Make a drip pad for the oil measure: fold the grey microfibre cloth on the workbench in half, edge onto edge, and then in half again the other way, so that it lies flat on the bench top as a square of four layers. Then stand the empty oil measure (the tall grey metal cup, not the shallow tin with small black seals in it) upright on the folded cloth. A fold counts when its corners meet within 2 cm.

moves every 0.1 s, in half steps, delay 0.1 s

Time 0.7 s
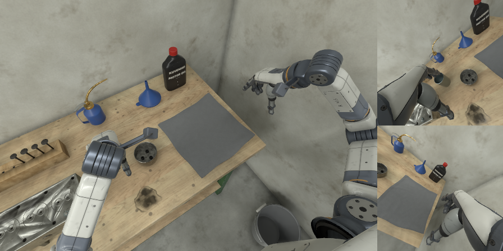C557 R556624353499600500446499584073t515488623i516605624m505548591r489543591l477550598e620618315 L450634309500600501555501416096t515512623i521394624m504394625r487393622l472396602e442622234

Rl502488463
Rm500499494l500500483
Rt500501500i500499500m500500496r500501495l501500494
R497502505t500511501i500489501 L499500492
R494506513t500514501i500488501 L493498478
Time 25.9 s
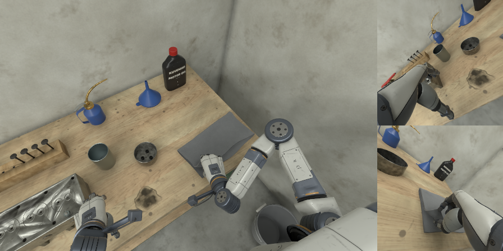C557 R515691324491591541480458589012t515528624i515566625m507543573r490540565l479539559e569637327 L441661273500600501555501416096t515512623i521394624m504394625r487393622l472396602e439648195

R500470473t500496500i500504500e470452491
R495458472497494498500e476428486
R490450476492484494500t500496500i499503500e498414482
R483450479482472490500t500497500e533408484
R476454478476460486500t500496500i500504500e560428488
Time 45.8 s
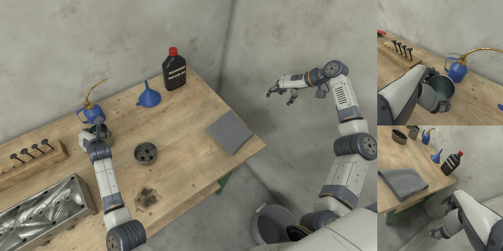C557 R596663386495600503411495546049t515503625i515591626m506544574r490540566l479539559e623635314 L409678355509572569599500488069t515494624i521412625m504410625r487413622l472414610e458654257

L500474500e495486497
L500454500e491474499
L500438500
R500500500 L513436502500502500500
L532446503500506500500
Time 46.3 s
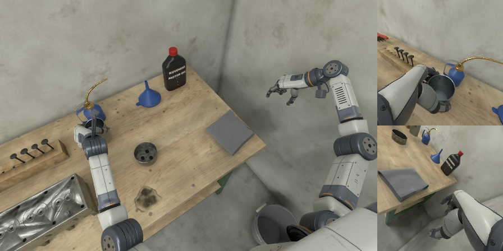C557 R596663386495600503411495546049t515503625i515591626m506544574r490540566l479539559e623635314 L410665355509572569599500487069t515494624i521412625m504410625r487413622l472414610e457649257

L557466506500514500500
L580486508500520500500
L592498508500522500500
L596502509501524498500
L598502510501524498500
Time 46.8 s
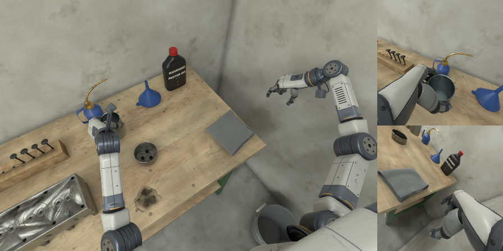C557 R595663386495600503411495546049t515503625i515591626m506544574r490540566l479539559e623635314 L431661357520572567596500471069t515494624i521412625m504410625r487413622l472414610e456655255

L599502509500524500500
L599500509500524500500e506512502
L599502509498524499500
L596500509498524499500t500472497m501509500r501504500
L598500510501524498500
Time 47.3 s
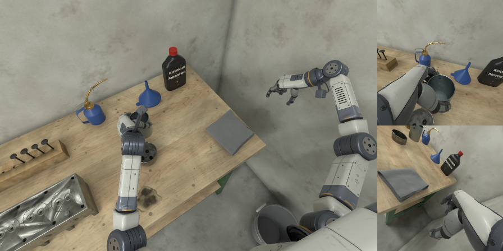C557 R595663386495600503411495546049t515503625i515591626m506544574r490540566l479539559e623635314 L458661359534572560587500451069t515494624i521412625m504410625r487413622l472414610e459659256

L600500511501524498500
L601502510500524500500
L599500509500524500500
L596500509500524500500
L598500510498524499500e527496521
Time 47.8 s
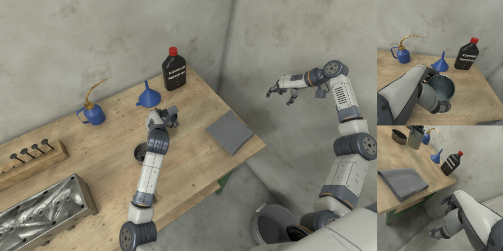C557 R595663386495600503411495546049t515503625i515591626m506544574r490540566l479539559e623635314 L486662361547572552574500433069t515494624i521412625m504410625r487413622l472414610e466661261

L600500511500524500500e528494522
Re501492498 L598500510500522500500e533494523
L598500510501522498500e534492524
L598500510501524498500e526478523
L598500510500524500500e517460521
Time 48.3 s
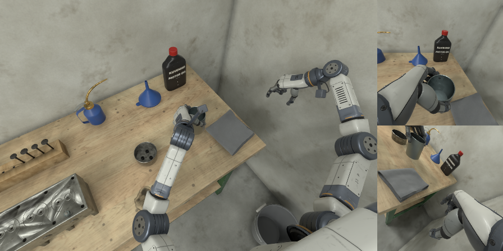C557 R596663386495600503411495546049t515503625i515591626m506544574r490540566l479539559e623634314 L513662364557572540558500418069t515494624i521412625m504410625r488413622l472414610e474658267

L596500509500522500500e520454524
L596500509500522500500e527452524
L598502510500522500500e534448524
L592502511500522500500e541452522
L575512508500518500500e539464518
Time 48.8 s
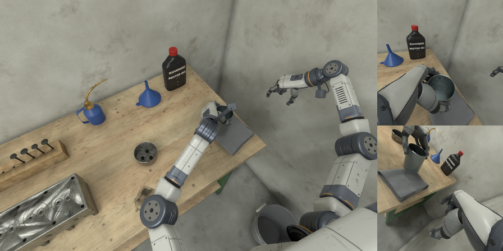C557 R596663386495600503411495546049t515503625i515591626m506544574r490540566l479539559e623634314 L540663366564572527539500408069t515494624i521412625m504410625r488413622l472414610e482645274

L554522506501514498500e530476513
L529532503e514492505
L512536501500502500500e504500501
L501534498e497502498
L498528499e499502502
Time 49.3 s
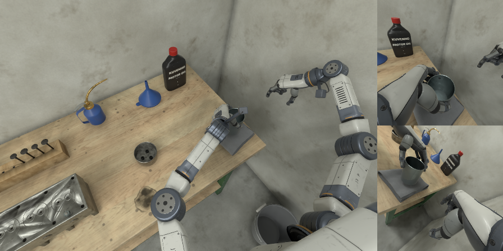C557 R595663386495600503411494546049t515503625i515591626m506544574r490540566l479539559e623634314 L548671366566572523533500406069t515494624i521412625m504410625r488413622l472414610e486642275

L498520499e497504498
L499510502e502500501
L499506502e500502497
L500504500
hold
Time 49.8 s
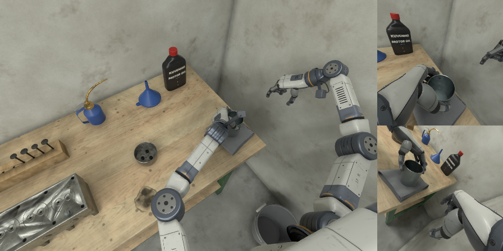C557 R595663386495600503411495546049t515503625i515591626m506544574r490540566l479539559e623634314 L548673366566572523533500406069t515494624i521412625m504410625r488413622l472414610e486643275

hold
Lt500486500i500508500m500505500r500502500
Lt499500500i499500500m500501500r500501500
Lt500502500i500498500m500498500r500498500l500499500
Lt500503500i500496500m500495500r500495500l500498500
Lt500503500i500495500m500495500r500494500l500497500
Lt500503500m500497500r500496500
Lt500503500m500501500r500497500l500494498
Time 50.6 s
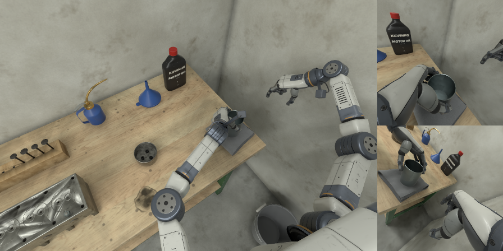C557 R596663386495600503411495546049t515503625i515591626m506544574r490540566l479539559e623634314 L548674366566572523533500406078t515499624i521407625m504405625r487408622l472411609e486643275

Lt500501500r500498500l500494498
Lt500504500i500496500m500497500r500494500l500492497
hold
Ll500496498
hold
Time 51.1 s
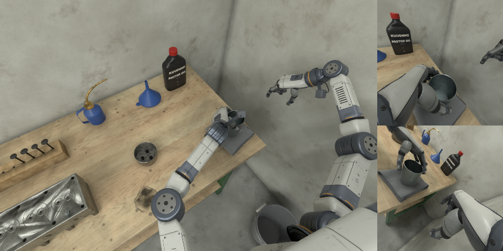C557 R595663386495600503411495546049t515503625i515591626m506544574r490540566l479539559e623634314 L548674366566572523533500406087t515504624i521402625m504402625r487402622l472403606e486643275

L500498500t500504500i500497501m500496500r500496500l500495498
hold
Li500497500
hold
Lt500504499i500496499m500495500r500495500l500497498
Li500496499
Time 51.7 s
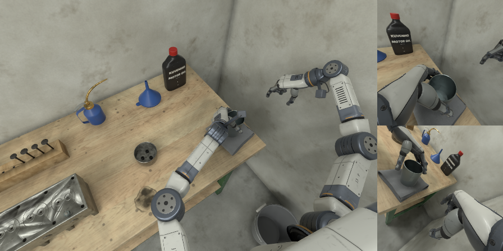C557 R595663386495600503411495546049t515503625i515591626m506544574r490540566l479539559e623634314 L548674366566572523533500406095t515508624i521398625m504398625r487398622l472398604e486643275

hold
Ll500500501
L500492500
L500480500l499500500
L500462500l500499499
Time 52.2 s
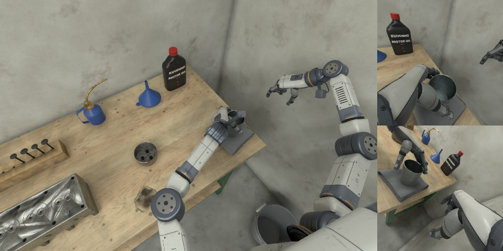C557 R595663386495600503411495546049t515503625i515591626m506544574r490540566l479539559e623634314 L548672366566572523533500406096t515512623i521394624m504394625r487393622l472397603e486642275

Re499500502 L499440502e500458500
L495428497e496444499
L490426490e487450494
L476434476e464452482
L456448455e436452470
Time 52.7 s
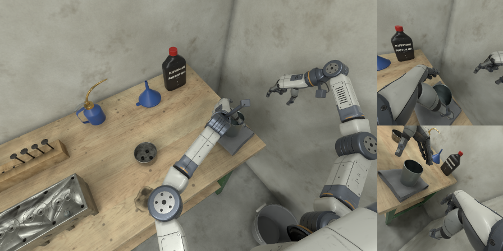C557 R595663386495600503411494546049t515503625i515591626m506544574r490540566l479539559e623634314 L547656365566572523533500406096t515512623i521394624m504394625r487393622l473399604e483630274

L441460441e419462458
L438466435
L447474443
L463482459
L479492478
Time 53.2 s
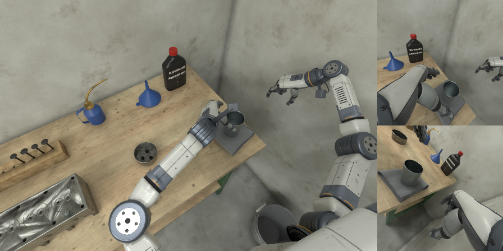C557 R595663386495600503411494546049t515503625i515591626m506544574r490540566l479539559e623634314 L532646350566572523533500406096t515512623i521394624m504394625r487393622l473399604e464623263

hold
hold
L502500501
hold
hold
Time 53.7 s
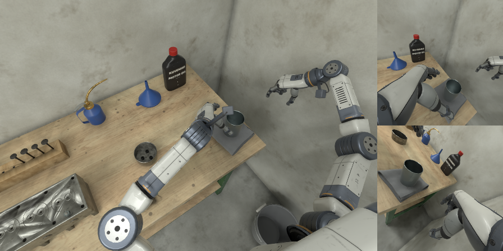C557 R595663386495600503411495546049t515503625i515591626m506544574r490540566l479539559e623634314 L531645348566572523533500406096t515512623i521394624m504394625r487393622l473399604e463623262

hold
hold
hold
hold
hold
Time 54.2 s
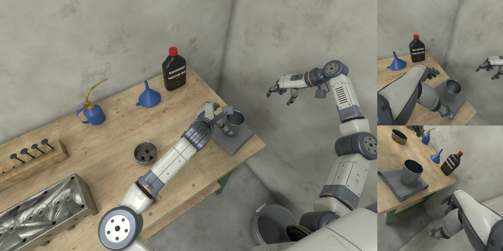C557 R595663386495600503411495546049t515503625i515591626m506544574r490540566l479539559e623634314 L531645348566572523533500406096t515512623i521394624m504394625r487393622l473399604e463623262

done
